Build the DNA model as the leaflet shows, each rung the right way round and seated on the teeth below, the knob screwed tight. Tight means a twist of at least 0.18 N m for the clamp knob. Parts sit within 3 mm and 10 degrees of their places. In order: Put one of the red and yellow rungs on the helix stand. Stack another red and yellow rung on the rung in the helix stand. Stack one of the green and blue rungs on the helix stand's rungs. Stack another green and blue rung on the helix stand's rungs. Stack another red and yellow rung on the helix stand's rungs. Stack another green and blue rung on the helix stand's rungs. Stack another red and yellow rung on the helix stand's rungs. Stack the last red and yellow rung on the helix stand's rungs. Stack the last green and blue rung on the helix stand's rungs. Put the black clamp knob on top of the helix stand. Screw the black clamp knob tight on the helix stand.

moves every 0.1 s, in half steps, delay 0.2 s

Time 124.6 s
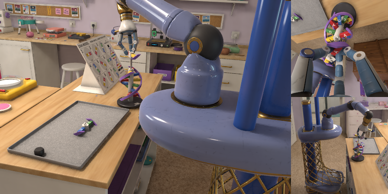C522 R480561542518593468589499546006t500477646i505502646m495502647e482497483

R501512497
R501508497
hold
R500500500
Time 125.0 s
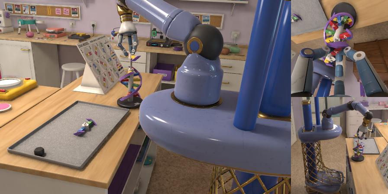C522 R480563542518593468589499547006t500478646i505502646m495502647e481497483

hold
R500500500
R500500500503502501500
R499502503
R498512501503500501500
R498520501
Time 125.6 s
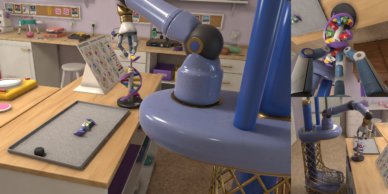C522 R479563542517593469589499546006t500478646i505502646m495502647e481497482

R498514501t500517492i476487482m524487481
Rt500519490i474486478m526485478
Rt500522489i472485476m529484475
hold
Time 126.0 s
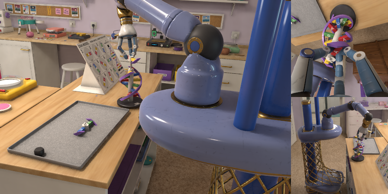C522 R479566542517594470589499546006t500478646i505502646m495502647e480498482

R498504501
R500518500
R500532500
R500534500503502501500t500519491i474486479m526486478
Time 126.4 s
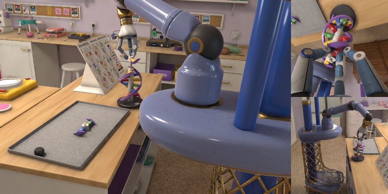C522 R479568542517594470589499546006t500478646i505502646m495502647e480498482

R500530500t500514494i479489485m521488484e489514497
R500524500t500516493i478488483m523488483
R500518500t500515494i479489485m522488484
R502510499500504500500
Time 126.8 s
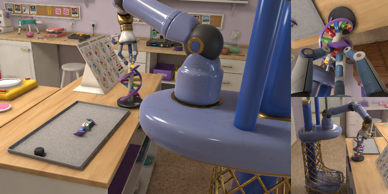C522 R479575542517594471589498545006t500478646i505502646m495502647e478501482

R503504501500508500500t500515493
R503502501500508500500t500516492i477488483m523487482
Rt500518491i475487480m525486479
Rt500521489i473485477m528485476
